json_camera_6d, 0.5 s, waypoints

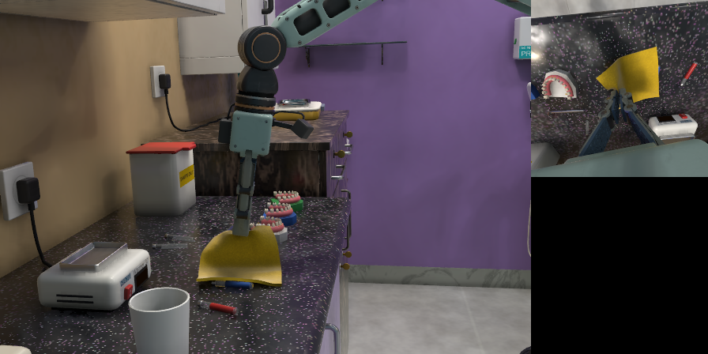R -39 74 957, -12 97 20, -2 20 -98, 4. Camera 334, -4 -98 -20
{"arm": {"position": [-0.039, 0.074, 0.957], "rotation": [0.993, 0.118, 0.001, -0.022, 0.195, -0.980], "gripper": 0.004}}

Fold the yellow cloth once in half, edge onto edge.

{"arm": {"position": [-0.040, 0.089, 0.906], "rotation": [0.993, 0.111, 0.042, 0.019, 0.194, -0.981], "gripper": 0.006}}
